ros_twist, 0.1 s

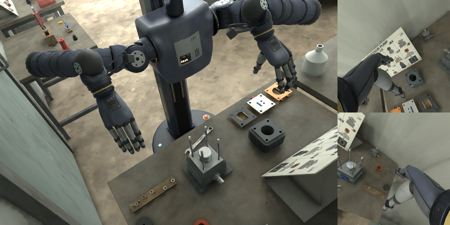R 411 -396 336, 0 0 -100, 100 0 0, 96, tips 15 -12 123, 21 106 124, 4 106 125, -13 107 122, -28 104 102. L 490 64 316, 0 0 -100, -100 0 0, 96, tips 15 12 123, 21 -106 124, 4 -106 125, -13 -107 122, -28 -104 102. Base. Camera 894 -457 894, -63 25 -74, 52 84 -16

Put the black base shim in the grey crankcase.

right_twist: {linear: {x: 0.000, y: 0.000, z: 0.000}, angular: {x: 0.00, y: 0.00, z: 0.00}}
right_gripper: {position: 0.096}
right_thumb: {thumb_x: 0.000, thumb_y: 0.000, thumb_z: 0.000}
right_index: {index_x: 0.000, index_y: 0.000, index_z: 0.000}
right_middle: {middle_x: 0.000, middle_y: 0.000, middle_z: 0.000}
right_ring: {ring_x: 0.000, ring_y: 0.000, ring_z: 0.000}
right_little: {little_x: 0.000, little_y: 0.000, little_z: 0.000}
left_twist: {linear: {x: -0.076, y: 0.002, z: -0.138}, angular: {x: 0.00, y: 0.00, z: 0.00}}
left_gripper: {position: 0.096}
left_thumb: {thumb_x: 0.000, thumb_y: 0.000, thumb_z: 0.000}
left_index: {index_x: 0.000, index_y: 0.000, index_z: 0.000}
left_middle: {middle_x: 0.000, middle_y: 0.000, middle_z: 0.000}
left_ring: {ring_x: 0.000, ring_y: 0.000, ring_z: 0.000}
left_little: {little_x: 0.000, little_y: 0.000, little_z: 0.000}
cmd_vel: {linear: {x: 0.000, y: 0.000}, angular: {z: 0.00}}
